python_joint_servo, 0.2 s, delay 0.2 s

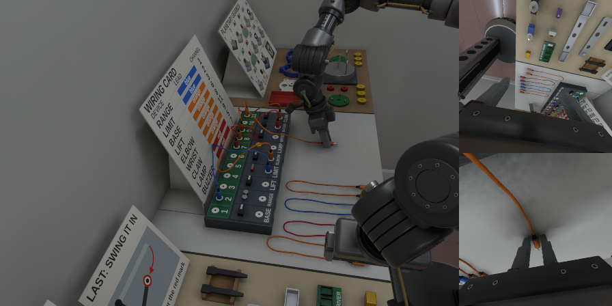R joints 96 22 -125 100 -61 19 -14, 438 -199 15, -33 1 -94, -1 -100 0, 21. L joints 140 76 -126 123 -75 33 51, 379 392 244, 0 -42 -91, 100 0 0, 100. Torso joints 711. Base. Camera 469 762 739, 23 -75 -63, -97 -23 -8
right.servo_j([1.675, 0.380, -2.180, 1.741, -1.068, 0.330, -0.238])
right.gripper.move(0.021)
left.servo_j([2.445, 1.323, -2.201, 2.141, -1.312, 0.584, 0.891])
left.gripper.move(0.100)
torso.move(0.711)
base.move(0.000, 0.000, 0.000)

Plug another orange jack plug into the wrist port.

right.servo_j([1.684, 0.382, -2.177, 1.756, -1.070, 0.321, -0.230])
right.gripper.move(0.000)
